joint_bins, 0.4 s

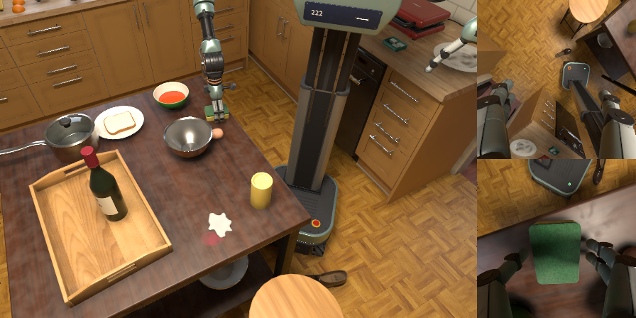R joints -56 59 117 37 -53 0, 170 -411 24, 0 0 -100, 87 49 0, 89, tips 0 -52 145, 12 53 147, -12 54 147. L joints 13 121 139 -59 76 -49, 313 326 457, 0 0 -100, 0 -100 0, 126, tips 0 75 145, 12 -74 147, -12 -74 147. Torso joints 943. Camera 1201 0 974, -63 -19 -75, -29 96 0

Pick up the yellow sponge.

128 128 128 128 128 128 164 128 129 128 128 122 128 128 124 128 128 128 128 128 128 128 255 128 128 128 128 128 128 128 128 128 128
